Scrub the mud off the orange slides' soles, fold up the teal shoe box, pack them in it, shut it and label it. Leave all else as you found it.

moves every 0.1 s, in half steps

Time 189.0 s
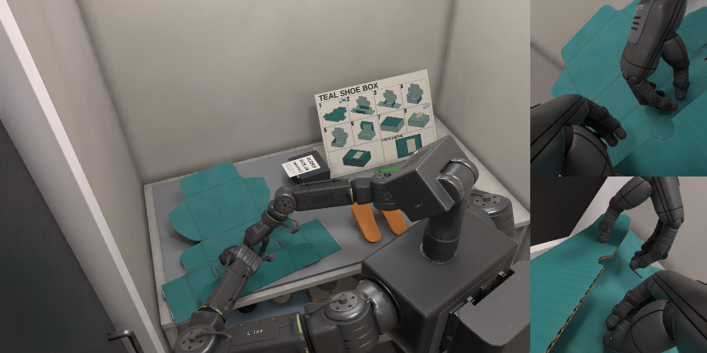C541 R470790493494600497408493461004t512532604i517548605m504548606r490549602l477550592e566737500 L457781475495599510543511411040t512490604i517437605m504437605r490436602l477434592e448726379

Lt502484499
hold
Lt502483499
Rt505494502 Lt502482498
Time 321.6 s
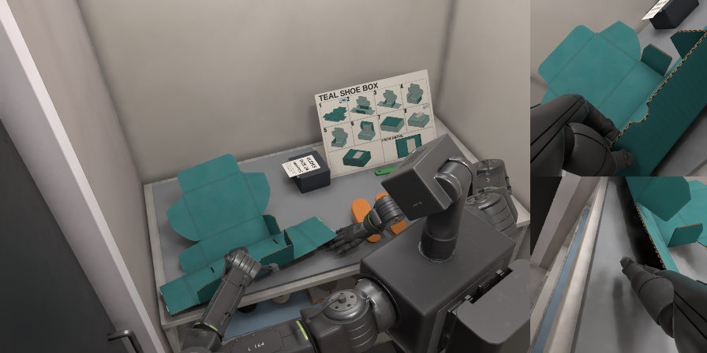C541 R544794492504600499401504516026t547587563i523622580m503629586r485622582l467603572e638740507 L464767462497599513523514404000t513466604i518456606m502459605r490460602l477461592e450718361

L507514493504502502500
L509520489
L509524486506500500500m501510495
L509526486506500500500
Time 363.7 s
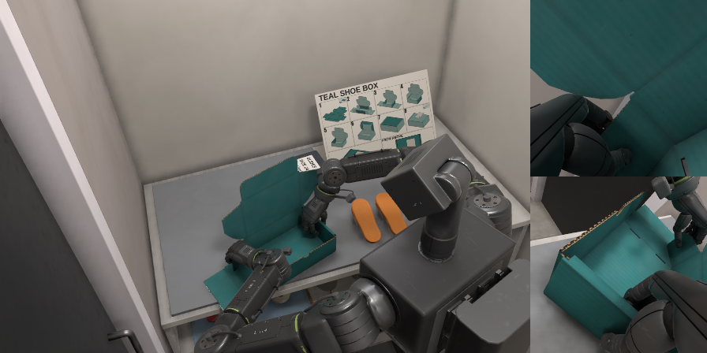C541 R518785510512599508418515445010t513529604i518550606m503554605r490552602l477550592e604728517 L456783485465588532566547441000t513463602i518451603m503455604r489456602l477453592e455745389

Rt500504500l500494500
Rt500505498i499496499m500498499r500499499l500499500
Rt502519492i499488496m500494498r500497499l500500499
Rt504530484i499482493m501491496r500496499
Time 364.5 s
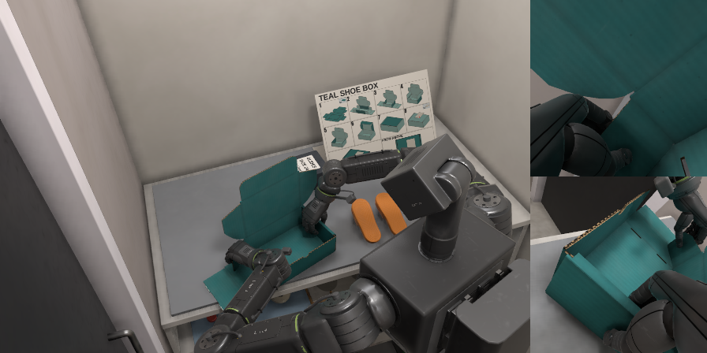C541 R518785510512599508418514445004t512533604i513549605m504549604r489549602l476547592e604728517 L456783485466589532566546441000t514463602i518450604m504455605r489456602l477453592e455745389

L498494477495500494500t500501500i500499500m500499500r500499500l500499500
L498492469493502493500t499502500i500499500m499499500r500498500l500498500
L506492468495504494500t499502500i500498500m500499499r500497500l500497500
L514492468494510497500t499502500i500497500m500498499r500497500l500496500e490480474
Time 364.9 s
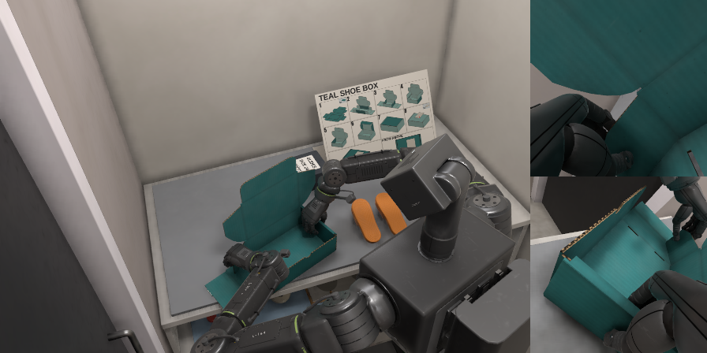C541 R518785510512599508418514445004t511532604i513548605m504549604r489550602l476548592e604728517 L456782481470591529567542438003t513466603i518448604m504452605r489453602l477451592e454743385

L525494474497516500500t499512501i500489501m500491500r500488500l500491500
L536496480499524499500t499512501i499487501m500488500r500489500
L539496489500526500500t500510501i499487500m500492500l500492500
L541498495500524500500t500505501i499491500r500496500
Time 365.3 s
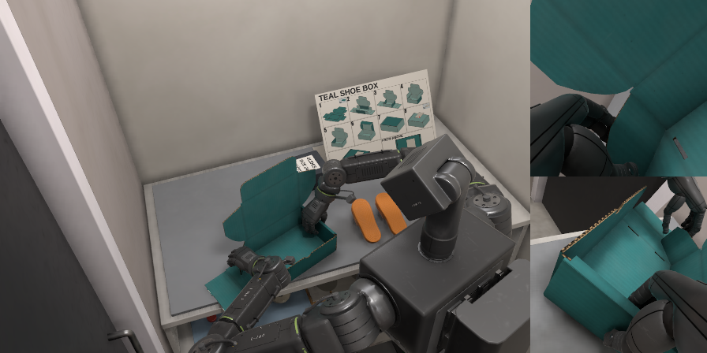C541 R518785510512599508418514445004t511532604i514548605m504549604r489550602l476548592e604728517 L462781478474591532559541430028t513478604i517432605m504442605r489442602l477441592e452740380

L541498500500522500500t500503501m500499501
Ri503481491r501495498 L541498503500518500500t500502500i501499500
L541498509500518500500i501502500
L539498513501516501500i501503501
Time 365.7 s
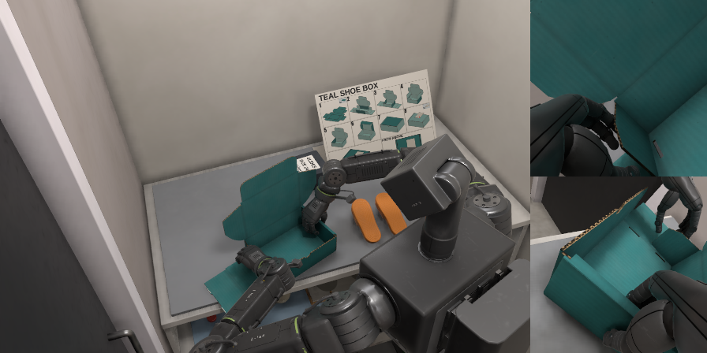C541 R518785510512599508418514445004t512532604i516548605m504549604r490549602l476548591e604728517 L468781479477591534551541424032t512480604i517429605m504441606r489441602l477440592e453741380

Ri501482492m500494498r500496498 L537498520504514502500i501504501
L533498524506512503500i501504500
L529500528507512505500i501504500e505510526
Ri503479490m500494497r500498499 L526500534510510505500
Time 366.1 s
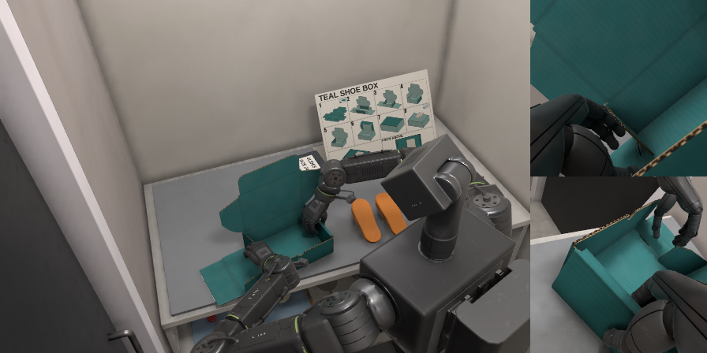C541 R518785510512599508418514445004t513533604i513549605m503549604r490547601l477545591e604728517 L473781483478590539545544422030t512480604i518434605m504441606r489441602l477440592e453743383

L524500535511508506500i500502500
L520500533511506506500
Ri500480491r500499500 L513500526508504506500
L508498514
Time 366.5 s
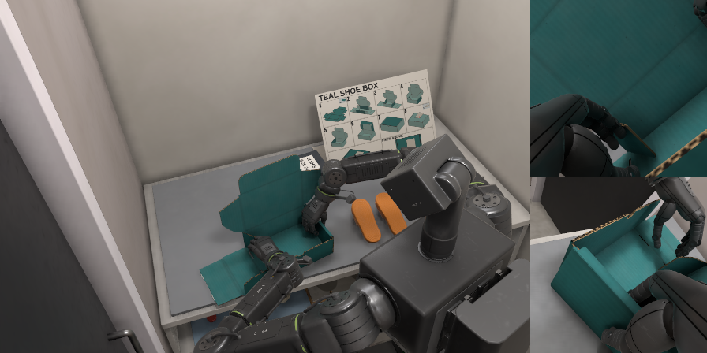C541 R518785510512599508417514445004t514533604i517549606m503548604r490547601l477545591e604728517 L476781489476587544540550423029t512480604i518436605m504441606r489441602l477440592e455745387

L504498504503502500500
L503498500i501499500
hold
Rt502530482i500479490m500495498 Li501498500
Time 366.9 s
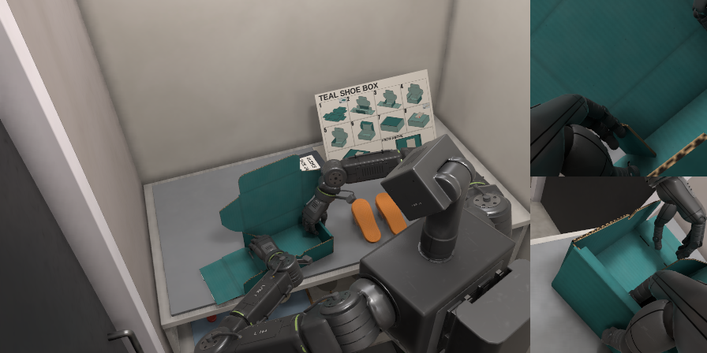C541 R518785510512599508417514445004t514533604i516549606m503548604r489547601l477545591e604728517 L476781489477586545540550423029t512480604i518436605m504441606r489441602l477440592e455746387

Li500498500
hold
R501502499t501530483i498480491
R503506497
R503512497
R503516497i496482491m501496498
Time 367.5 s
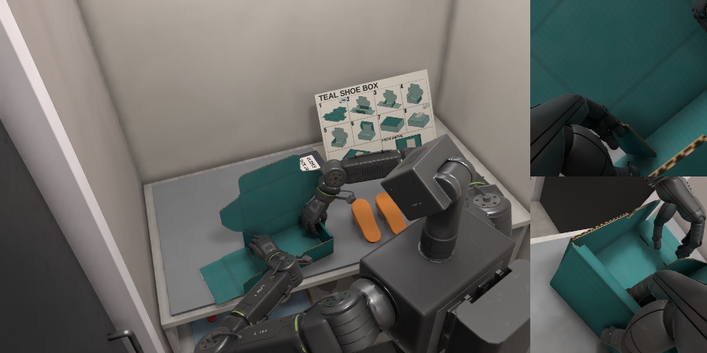C541 R518785510511599508417514446003t515533604i520549606m503548604r490547601l477545591e604728517 L476781489477586545540550423030t512480604i518435605m504441606r489441602l477440592e455746387

R503518497
R503518497
Rt499531482i492485493r500499500
Li499499500
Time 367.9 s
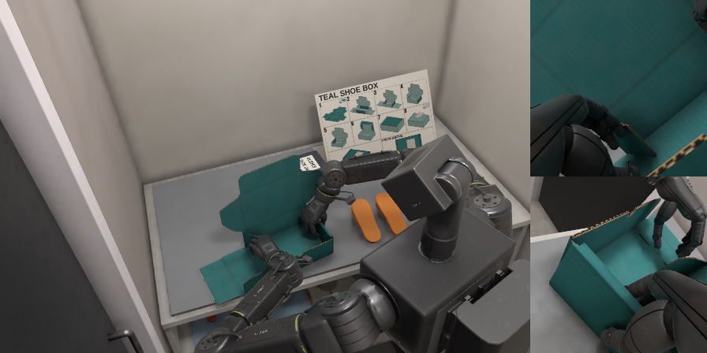C541 R518786510511599508417514446004t515532604i523549605m503547603r490546601l477545591e604729517 L476781489477586545540550424030t512480604i518435605m504441606r489441602l477440592e455746387

R504516499t503532481i493483492m500496498r500499500
hold
hold
L498500507
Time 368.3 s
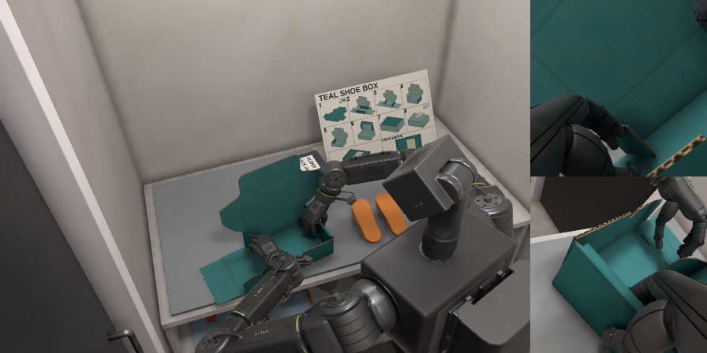C541 R518786510511599508417514446003t514533603i520549605m503548603r489547601l477545591e604729517 L477781489477586545540550423030t512480604i517434605m504441606r489441602l477440592e455746388

L497502511i501499500
L495502518500502500500
L493504522
L493502522
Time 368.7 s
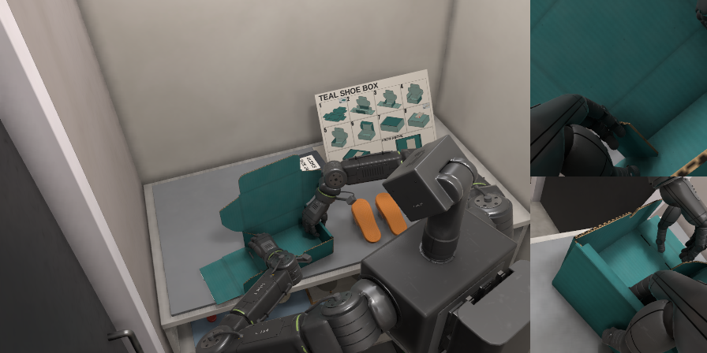C541 R518786510511599508417514445003t514533603i520549605m503548603r489547601l477545591e604729517 L476782491477586545540550423030t512480604i518435605m504441606r489441602l477440592e455746389

L496502520500502500500
hold
hold
L500500503
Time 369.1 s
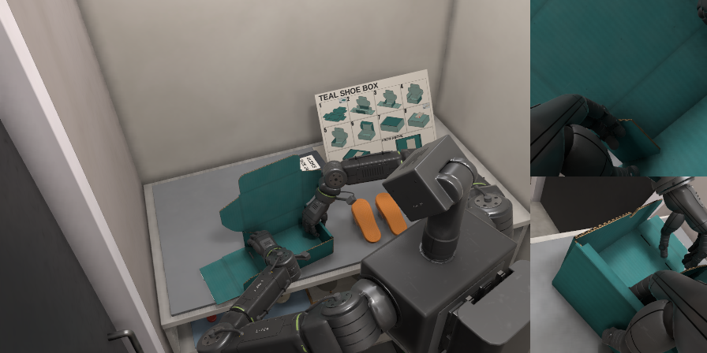C541 R518786510511599508417514445003t514533603i520549605m503548603r489547601l477545591e604729517 L475782494478586545539550423030t512480604i518434605m504441606r489441602l477440592e456746391

hold
Li500500501
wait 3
L499502501
Li500500499
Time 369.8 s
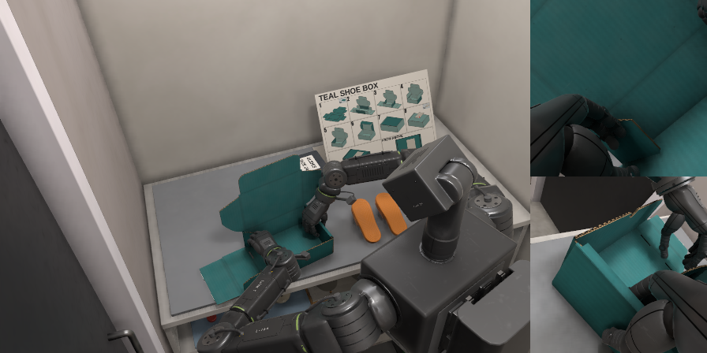C541 R518786510511599508417514445003t514533603i520549605m503548603r489547601l477545591e604729517 L475782494478586545539551423030t512480604i518435606m504441606r489441602l477440592e456746391

hold
Li500499499
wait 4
Li500498501
hold
hold
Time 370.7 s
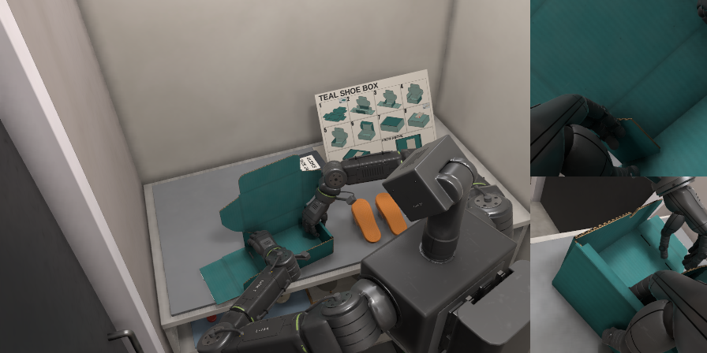C541 R518786510511599508417514445003t514533603i520549605m503548603r489547601l477545591e604729517 L475782494478586545539551423030t512480604i518434606m504441606r489441602l477440592e456746391

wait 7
Li500499499
hold
hold
Li500499500
hold
hold
hold
hold
Li501500501
hold
hold
hold
hold
hold
Li499499500
hold
hold
hold
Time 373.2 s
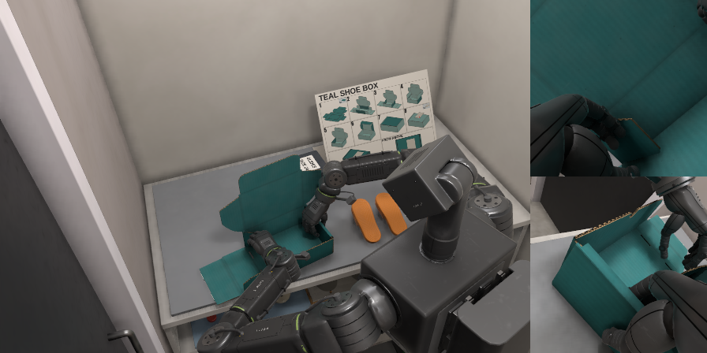C541 R518786510511599508417514445003t514533603i520549605m503548603r489547601l477545591e604729517 L475782494478586545539551423030t512480604i517435605m504441606r489441602l477440592e456746391

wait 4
Li500499499
hold
hold
Li501499500
hold
hold
L489498491497502500500
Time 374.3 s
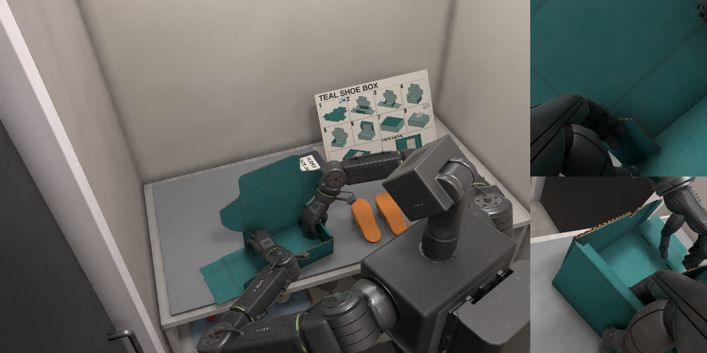C541 R518786510511599508417514445003t514533603i520549605m503548603r489547601l477545591e604729517 L475782494478586545539551423030t512480604i518435605m504441606r489441602l477440592e456746391

L475496479494502497500i500500501
L463492466492504497500e479464462
L458492457490504495500
L458492452489504494500
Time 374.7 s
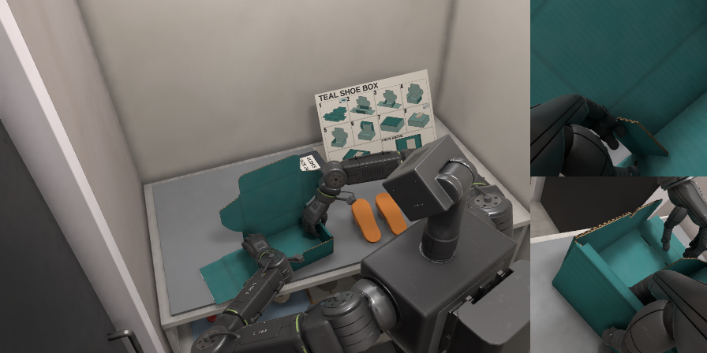C541 R518786510511599508417514445003t514533603i520549605m503548603r489547601l477545591e604729517 L471781489480588542538547420030t512480604i518435606m504441606r489441602l477440592e453742386

L461490452486504494500
L468482453486504494500
L473474456486506494500i500501500
L478462458485506492500i500503500
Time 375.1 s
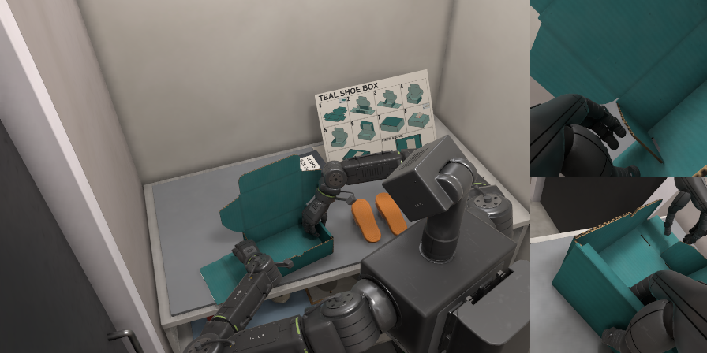C541 R518786510511599508417514445003t514533603i520549605m503548603r489547601l477545591e604729517 L465779481484592536537540416030t512480604i518435606m504441606r489441602l477440592e450735377

L482456457483504494500i500504500
L488456457485504492500i500505500
L495460459485504492500
L503468456486502494500
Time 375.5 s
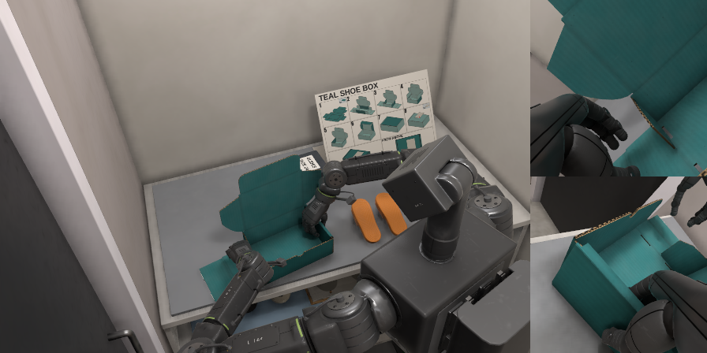C541 R518786510511599508417514445003t514533603i520549605m503548603r489547601l477545591e604729517 L462772474488595528537531412027t512480604i518440606m504441606r489441602l477440592e449727371

L512476454485502495500
L518482451485500495500
L520486451486500494500
L516490458487500495500
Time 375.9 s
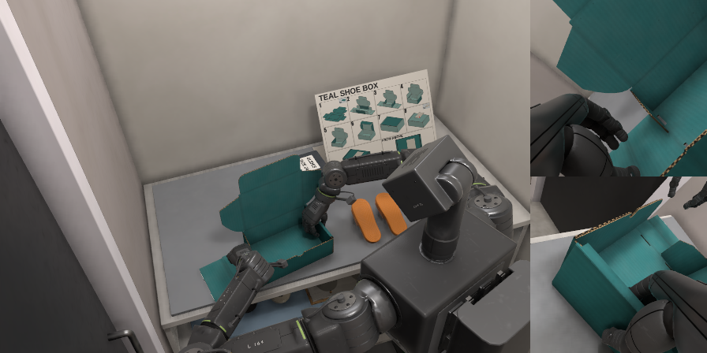C541 R518786510511599508417514445003t514533603i520549605m503548603r489547601l477545591e604729517 L465768466491597521537522410027t512480604i518441606m504441606r489441602l477440592e449723366

L511496468490500495500
L508518482
L503540492e501504501
L501558499
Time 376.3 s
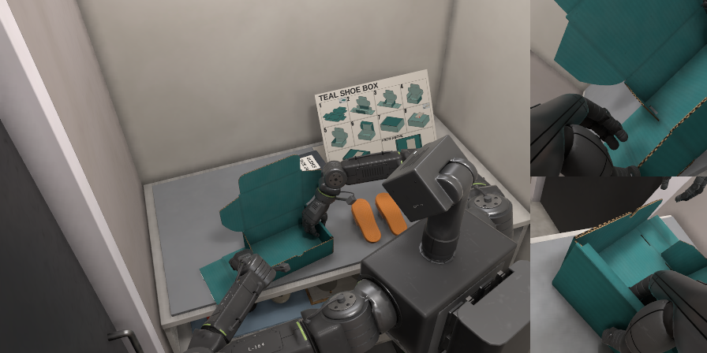C541 R518786510511599508417514445003t514533603i520549605m503548603r489547601l477545591e604729517 L467770461493598517538518409027t512480604i518441606m504441606r489441602l477440592e449722363

L497562506
L494546517499508499500
L489524529497518500500
L486506543494530500500
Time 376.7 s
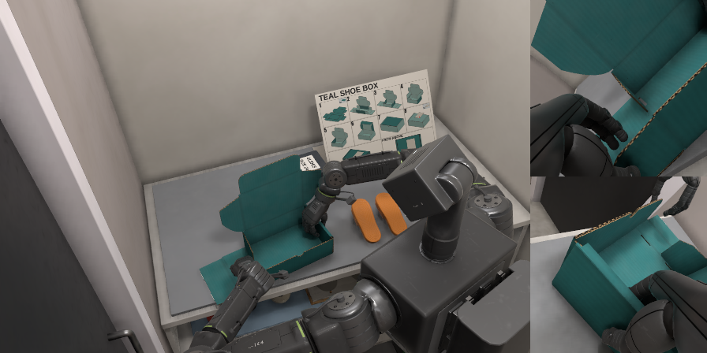C541 R518786510511599508417514445003t514533603i520549605m503548603r489547601l477545591e604729517 L466778464494599516534517408027t512480604i518441606m504441606r489441602l477440592e449724366

L482498552494538500500
L488496555493544498500
L497494552494546500500
L507494548494546500500t500498500
